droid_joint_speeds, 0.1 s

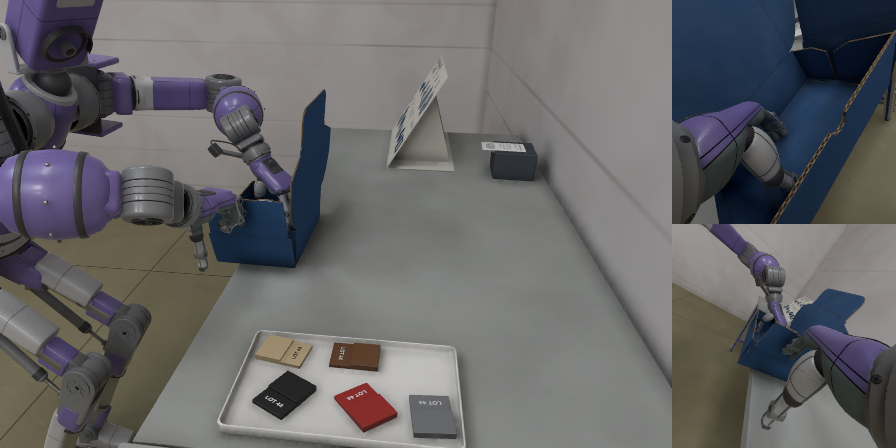R joints 139 70 -107 92 150 -55 -73, 536 -231 881, 10 35 -93, 26 89 37, 94, tips 15 -9 124, 24 101 126, 6 100 126, -10 40 66. L joints 121 39 -90 109 57 -62 49, 564 42 797, 0 0 -100, -88 47 0, 62, tips 15 -8 124, 24 -85 125, 6 -86 125, -10 -40 66. Torso joints 260. Base. Camera 849 -1053 1300, -13 90 -41, 99 14 1

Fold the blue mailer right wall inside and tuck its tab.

[-0.19, 0.02, 0.18, 0.11, 0.30, 0.33, -0.13, 0.17, 0.001, 0.086, 0.010, -0.002, -0.044, 0.011, 0.000, -0.038, 0.001, 0.000, 0.000, -0.015, 0.00, 0.00, 0.00, 0.00, 0.00, 0.00, 0.00, 0.37, 0.000, 0.000, 0.000, 0.000, 0.000, 0.000, 0.000, 0.000, 0.000, 0.000, 0.000, 0.000, 0.000, 0.000, 0.000, 0.00]
